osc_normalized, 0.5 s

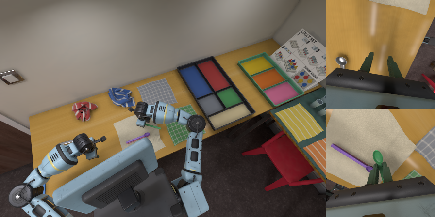R 554 -182 895, 0 0 -100, 79 -61 0, 13. L 477 146 917, 0 0 -100, -100 7 0, 40. Base. Camera 124 -91 1943, 41 -22 -89, -39 -92 4

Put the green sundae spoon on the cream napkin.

[-0.175, 0.288, -0.051, -0.001, -0.010, 0.467, 0.87, 0.463, 0.413, -0.064, 0.009, 0.004, -0.001, 0.18, 0.000, 0.000, 0.000]
